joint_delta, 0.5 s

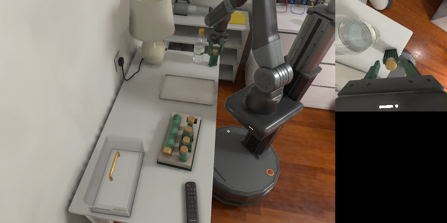R joints 92 39 100 0 41 10, -22 -429 100, 0 1 -100, -98 22 0, 64. Torso joints 445. Base. Camera 866 370 945, -36 -52 -77, -83 56 1

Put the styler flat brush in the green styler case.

R498529510496458505503 B500500500
